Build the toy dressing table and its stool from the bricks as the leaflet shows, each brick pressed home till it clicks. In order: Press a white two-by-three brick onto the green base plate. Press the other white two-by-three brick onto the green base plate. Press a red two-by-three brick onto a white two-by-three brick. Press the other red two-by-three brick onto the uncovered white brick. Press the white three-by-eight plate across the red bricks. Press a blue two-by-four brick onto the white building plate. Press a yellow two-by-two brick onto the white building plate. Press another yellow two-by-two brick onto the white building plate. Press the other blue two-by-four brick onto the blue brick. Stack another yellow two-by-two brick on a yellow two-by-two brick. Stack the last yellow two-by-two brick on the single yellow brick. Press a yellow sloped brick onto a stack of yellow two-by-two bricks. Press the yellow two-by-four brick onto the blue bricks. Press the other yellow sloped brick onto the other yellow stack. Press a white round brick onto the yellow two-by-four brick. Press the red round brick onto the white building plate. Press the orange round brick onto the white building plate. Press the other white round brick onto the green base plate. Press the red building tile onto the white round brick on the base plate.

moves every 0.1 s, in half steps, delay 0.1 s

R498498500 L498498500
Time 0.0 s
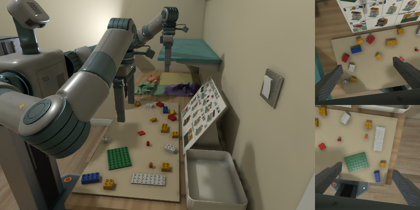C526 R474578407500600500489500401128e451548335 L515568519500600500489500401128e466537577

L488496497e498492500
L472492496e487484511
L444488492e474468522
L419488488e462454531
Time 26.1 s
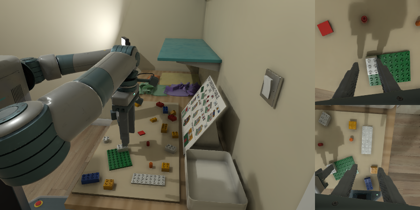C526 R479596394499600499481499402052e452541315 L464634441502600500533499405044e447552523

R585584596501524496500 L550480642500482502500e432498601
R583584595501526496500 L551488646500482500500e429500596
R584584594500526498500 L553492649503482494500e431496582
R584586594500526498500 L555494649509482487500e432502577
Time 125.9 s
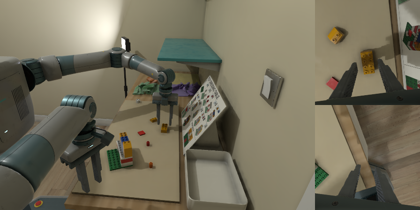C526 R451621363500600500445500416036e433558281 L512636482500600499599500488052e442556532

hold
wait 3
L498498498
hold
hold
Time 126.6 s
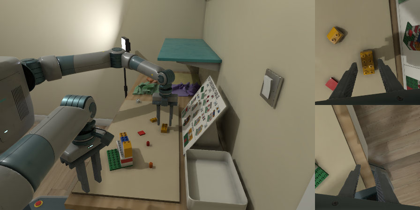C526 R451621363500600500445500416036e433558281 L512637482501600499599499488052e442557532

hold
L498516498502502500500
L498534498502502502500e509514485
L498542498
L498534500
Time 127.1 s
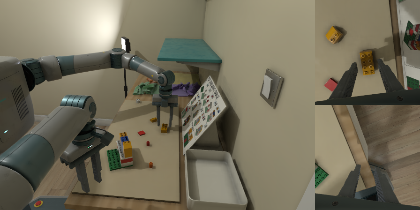C526 R451621363500600500445500416036e433558281 L512639481500600500599500488052e443558531

L498520500
L498508500500500498460
L498502500500500498460
L498498500500500500460
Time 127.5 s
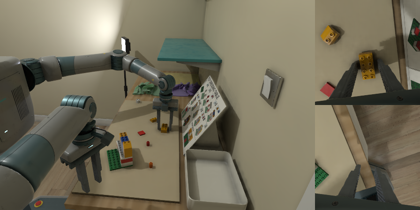C526 R451621363500600500445500416036e433558281 L512644481500600500599500488037e444560530

L498498500500500500490
L498498500500500500490
L498498500500500500490
hold
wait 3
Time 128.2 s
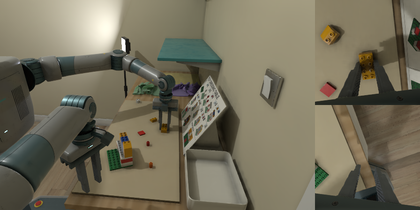C526 R451621363500600500445500416036e433558281 L512644481499600500599501488031e444560530

L491482492500498500500
L483464482500496500500
L465444461500490500500
L447432437500486500500
L429426415500480500500
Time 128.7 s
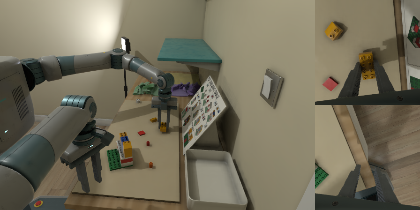C526 R451621363500600500445500416036e433558281 L510639479500600500599500490031e443557530

L417424403500478500500
L410428395500476502500e509454475
L409430391500476502500e513450466
L407434390500474502500e517450456
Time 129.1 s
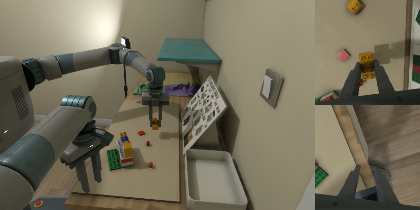C526 R451621363500600500445500416036e433558281 L496626461500600501600499503031e444548527

L405438388500474502500
L401444387500474502500
L402454385498474502500
L407474392498476502500
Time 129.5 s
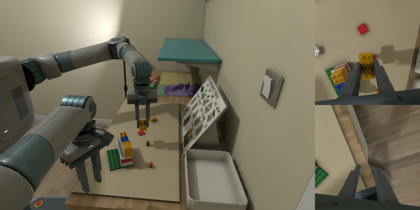C526 R451621363500600500445500416036e433558281 L483617445500600501599500516031e446541521

L417492403498478502500
L436512429500484502500
L460524456500490502500e515504462
L479522480
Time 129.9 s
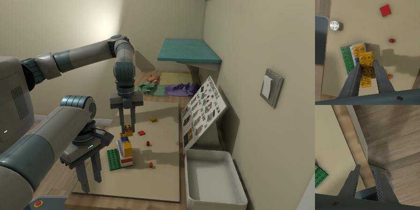C526 R451621363500600500445500416036e433558281 L469615429500600500596500529031e450538511

hold
hold
hold
L498500502
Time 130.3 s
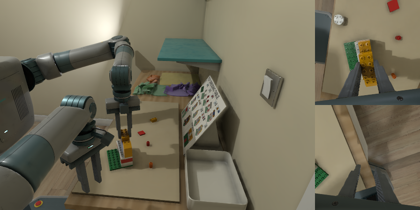C526 R451621363500600500445500416036e433558281 L467618426499600500595501531031e451538508

hold
hold
hold
L497498504
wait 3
L501504496500496498500
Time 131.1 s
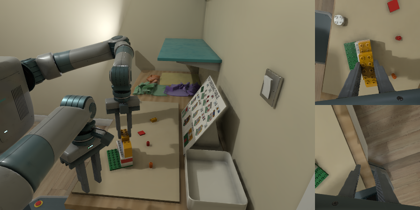C526 R451621363500600500445500416036e433558281 L467618426499600500595501531031e451538509

L504508491
L504510491498496498500
L503510493
L500510498
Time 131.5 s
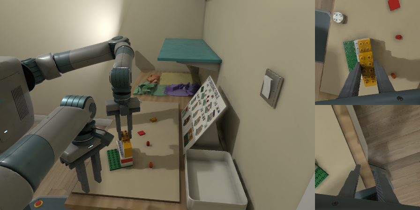C526 R451621363500600500445500416036e433558281 L468619425500600500595500533031e452539507

L498512500
L498512500
L498516500
L498522502
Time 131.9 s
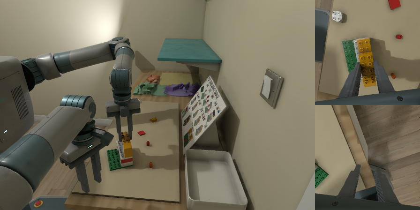C526 R451621363500600500445500416036e433558281 L468620424500600500594500533031e452540507

L498526502
L498532502
L498534502
L498536502
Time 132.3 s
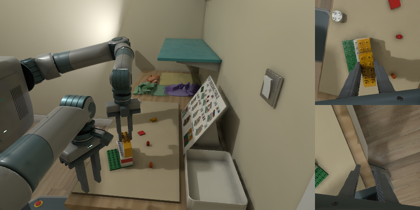C526 R451621363500600500445500416036e433558281 L468621424500600500594500533031e452540507

hold
hold
L498526502
hold
hold
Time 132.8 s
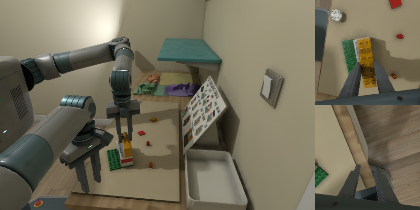C526 R451621363500600500445500416036e433558281 L468622424501600499594500533031e452541507

L498512502
L498502502
L498500502
L498500502502500500515
L498500502502500500513
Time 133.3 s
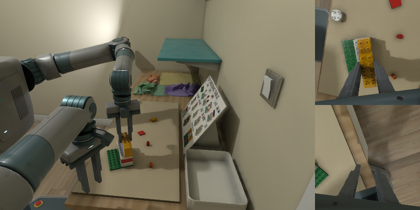C526 R451621363500600500445500416036e433558281 L468622424500600499594500533046e452541507

hold
hold
hold
hold
L498496502
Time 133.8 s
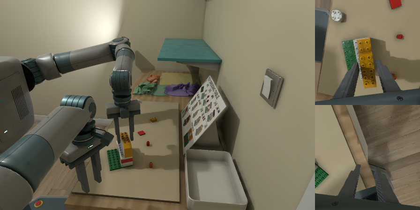C526 R451621363500600500445500416036e433558281 L468622424500600500594500533044e452541507

L498478502
L499456506
L510434532500496500500
L522426565500494500500
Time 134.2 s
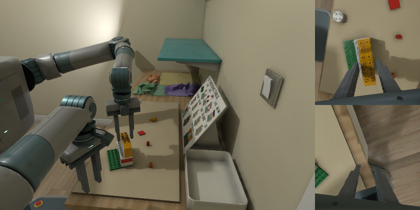C526 R451621363500600500445500416036e433558281 L468618425500600500594500533044e452539507

L535440604500490500500e457474587
L544466633500488500508
L549498648500486500500
L550522652500486500500
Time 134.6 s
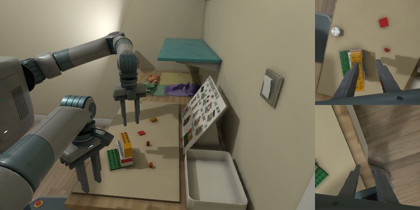C526 R451621363500600500445500416036e433558281 L474609441500600500592500538052e446535519

L550540652500486500500
L551550650500486500500e451542586
L551556650502486498500
L549558648502486498500
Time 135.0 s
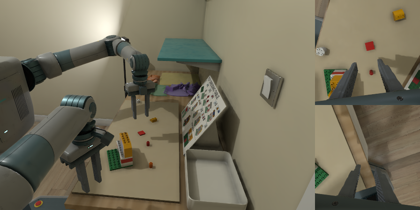C526 R451621363500600500445500416036e433558281 L482616466500600499589501546052e437541536

L547562646502486498500
L548564642500486498500
L545564635500488498500
L540562622502490498500e476536530
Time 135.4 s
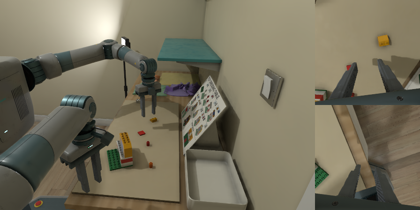C526 R451621363500600500445500416036e433558281 L492627493500600499585500553052e427550549

L529556591502492498500e487524516
L518546556e497520506
L509528526
L502512511
